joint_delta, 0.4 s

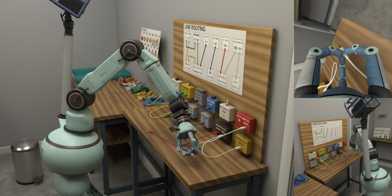R joints 34 36 103 -78 38 -50, 378 -470 64, -8 -74 -67, 8 67 -74, 7, tips 0 -9 130, 13 5 132, -12 4 132. Torso joints 280. Base. Camera -231 -1573 714, 33 90 -29, 94 -35 -2

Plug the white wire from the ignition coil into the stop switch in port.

R548416547463320367493t500500500i485497489m515499489
